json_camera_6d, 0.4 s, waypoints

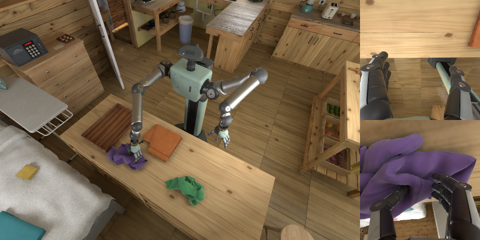R -373 294 1349, -20 80 57, 81 46 -36, 52, tips 0 -36 145, 23 33 146, 0 33 147, -23 33 146. L 272 139 1202, -2 60 80, -81 -48 34, 126, tips 0 76 145, 23 -74 147, 0 -74 147, -23 -74 147. Base. Camera 1312, 2 -60 -80
{"right": {"position": [-0.373, 0.294, 1.349], "rotation": [0.548, -0.396, 0.737, 0.813, 0.458, -0.359], "gripper": 0.052, "thumb": [0.000, -0.036, 0.145], "index": [0.023, 0.033, 0.146], "middle": [0.000, 0.033, 0.147], "ring": [-0.023, 0.033, 0.146]}, "left": {"position": [0.272, 0.139, 1.202], "rotation": [-0.584, 0.642, -0.497, -0.811, -0.478, 0.337], "gripper": 0.126, "thumb": [0.000, 0.076, 0.145], "index": [0.023, -0.074, 0.147], "middle": [0.000, -0.074, 0.147], "ring": [-0.023, -0.074, 0.147]}, "base": [0.000, 0.000, 0.000]}

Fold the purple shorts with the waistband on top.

{"right": {"position": [-0.373, 0.295, 1.349], "rotation": [0.539, -0.398, 0.742, 0.820, 0.449, -0.355], "gripper": 0.038, "thumb": [0.000, -0.030, 0.145], "index": [0.023, 0.025, 0.147], "middle": [0.000, 0.025, 0.147], "ring": [-0.023, 0.025, 0.147]}, "left": {"position": [0.272, 0.139, 1.202], "rotation": [-0.584, 0.641, -0.497, -0.811, -0.477, 0.338], "gripper": 0.126, "thumb": [0.000, 0.076, 0.145], "index": [0.023, -0.074, 0.147], "middle": [0.000, -0.074, 0.147], "ring": [-0.023, -0.074, 0.147]}, "base": [0.000, -0.001, -0.001]}
